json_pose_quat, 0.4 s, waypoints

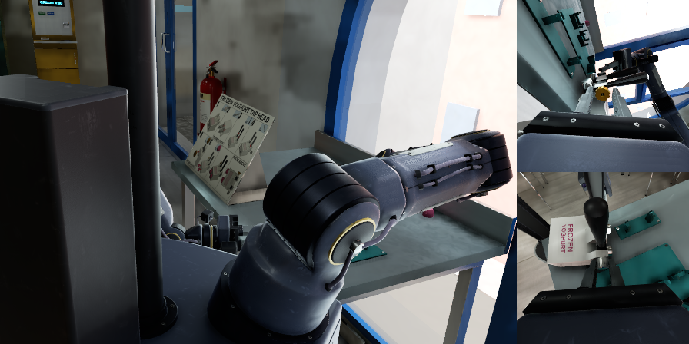R 529 -99 60, -31 53 -79, 86 50 0, 21. L 461 22 56, 51 -86 0, -27 -16 95, 35. Base. Camera -427 -328 563, 86 37 -34, 41 -91 4
{"right": {"position": [0.529, -0.099, 0.060], "rotation": [0.281, -0.472, -0.820, -0.163], "gripper": 0.021}, "left": {"position": [0.461, 0.022, 0.056], "rotation": [0.645, 0.702, 0.075, 0.292], "gripper": 0.035}, "base": [0.000, 0.000, 0.000]}

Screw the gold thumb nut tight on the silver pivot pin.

{"right": {"rotation": [0.282, -0.470, -0.820, -0.163], "gripper": 0.000}, "left": {"position": [0.460, 0.022, 0.056], "rotation": [0.707, 0.591, 0.388, -0.037]}}
